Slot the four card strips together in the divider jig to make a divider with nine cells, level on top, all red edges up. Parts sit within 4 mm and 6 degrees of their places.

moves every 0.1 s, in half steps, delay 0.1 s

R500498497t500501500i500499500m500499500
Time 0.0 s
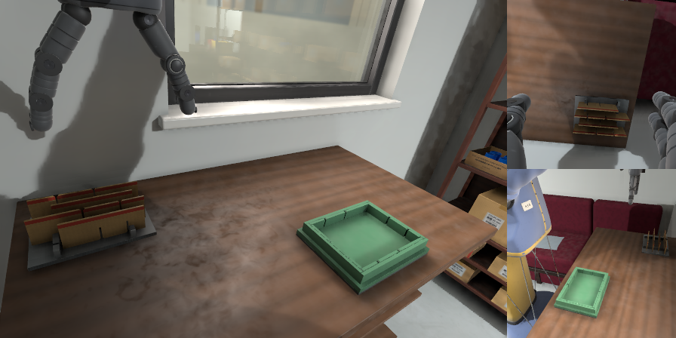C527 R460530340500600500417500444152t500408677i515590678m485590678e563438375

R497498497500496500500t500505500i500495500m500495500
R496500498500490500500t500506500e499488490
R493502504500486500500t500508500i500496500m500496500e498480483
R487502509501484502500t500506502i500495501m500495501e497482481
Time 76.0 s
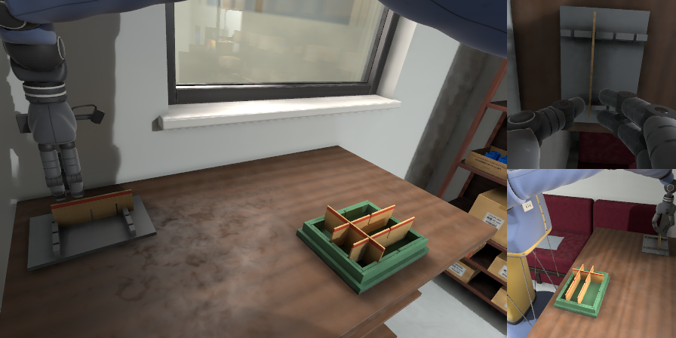C527 R414585371500600500554500416016t500480676i515519678m485518678e523472355

hold
hold
hold
hold
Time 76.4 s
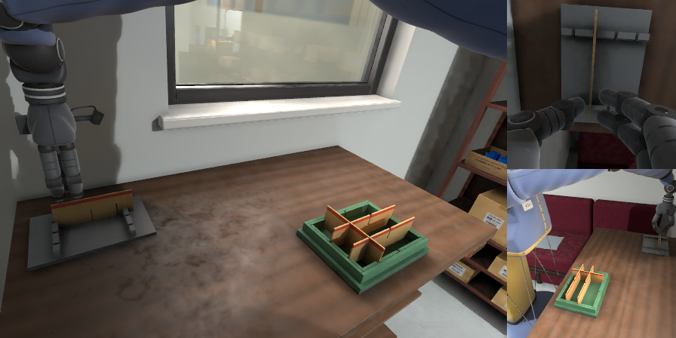C527 R414585371500600500554500416016t500480676i515519678m485518678e523473355

hold
R504498499
hold
R504498499
hold
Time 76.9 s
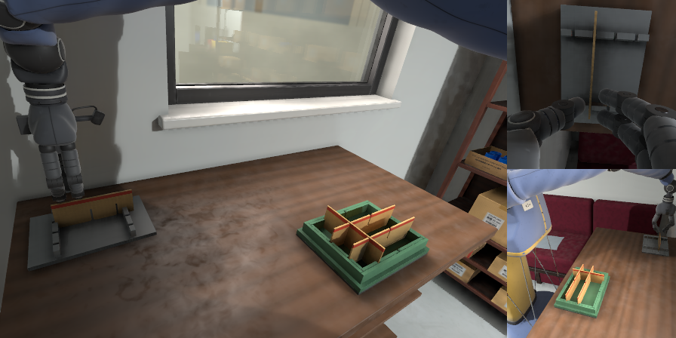C527 R414585371500600500554500416016t500480676i515519678m485518678e523473356

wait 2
R502500499
R502502499
R502508499
R502514499
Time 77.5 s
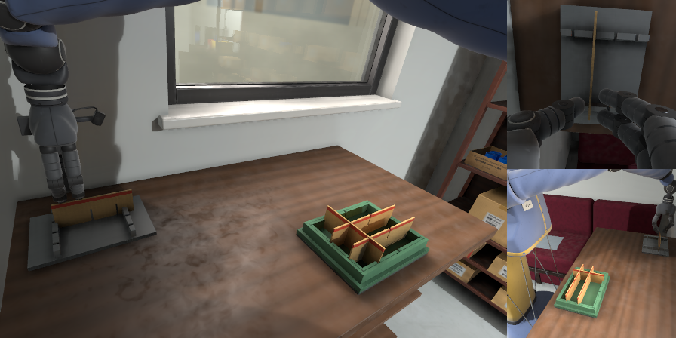C527 R414586371500600500554500416016t500480676i515519678m485518678e523473356

R502518499
R500518500
R500518500
R502520499
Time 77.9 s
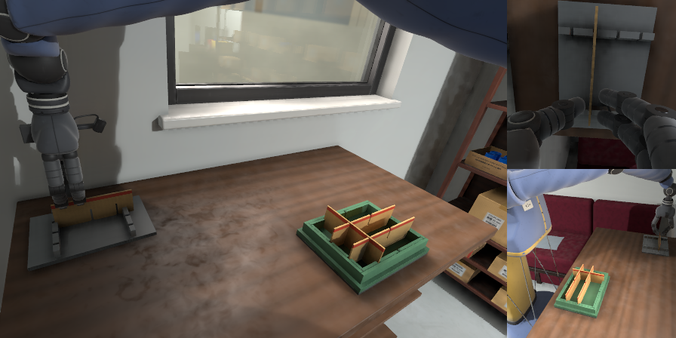C527 R414590371500600500554500416016t500480676i515519678m485518678e522476356

R503518497
R502514499
R502508499
R502504499
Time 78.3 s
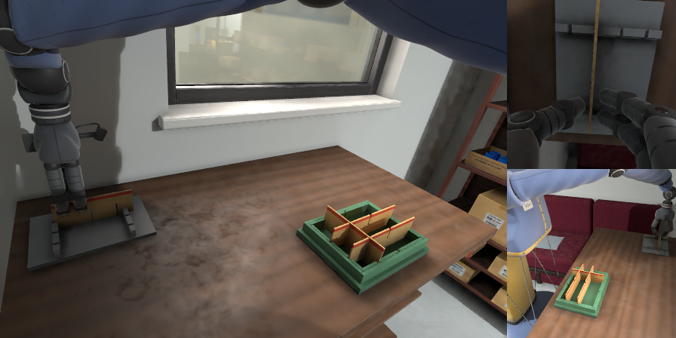C527 R414595371500600500554500416016t500480676i515519678m485518678e522479357

hold
Rt500504500i500496500m500496500
R502498499t500505500
Ri500496500m500496500
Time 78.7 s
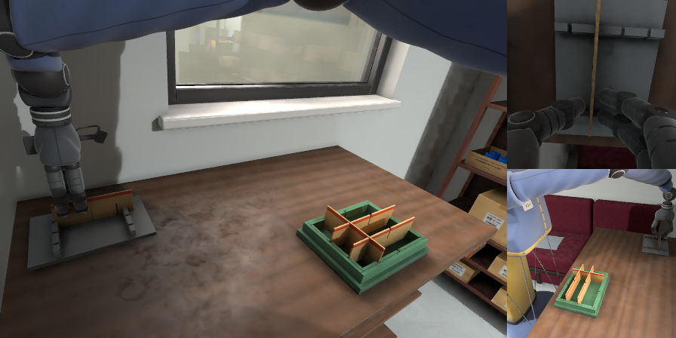C527 R414595371500600500554500416013t500482677i515517678m485517678e522479357

Rt500505500i500495500m500495500
Rt500505500m500495500
R503498497t500505500i500495500
Rt500505500i500495500m500495500
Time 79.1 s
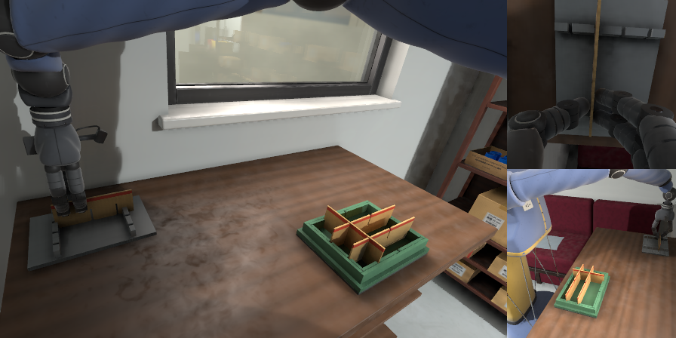C527 R414596371500600500554500416003t500487677i515513678m485512678e522479357

Rt500501500i500499500m500499500
Rt500504498i500497499m500496499
Rt500509496i500494497m500493497
Rt500512494i500492496m500491496
Ri500492496
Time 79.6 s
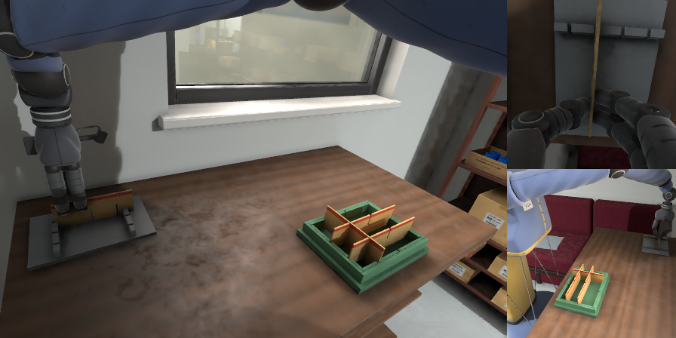C527 R414596371500600500554500416000t500489677i515511678m485510678e522479357

Rt500512495i500491497m500490496
Ri500491497
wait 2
R502494499
R502490499
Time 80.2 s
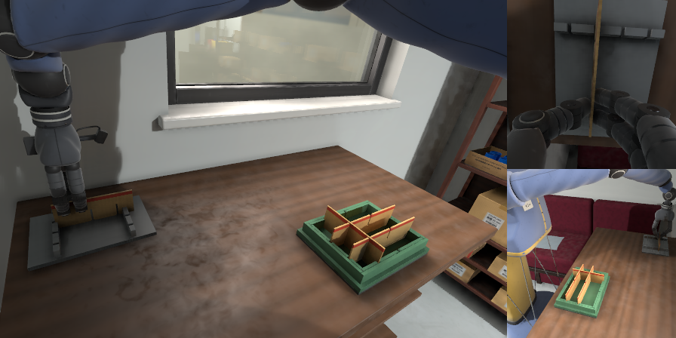C527 R414595371500600500554500416000t500490677i515510678m485510678e522479357

R502486499
R503480497
R503476497
R503472497
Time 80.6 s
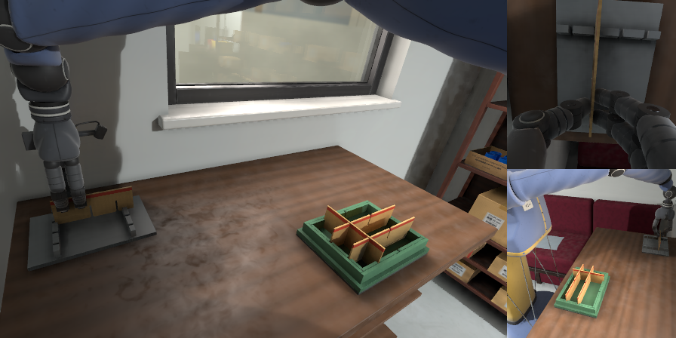C527 R414592371500600500554500416000t500490677i515510678m485510678e522477357

R502470499
R500468500
R500468500
R502468499
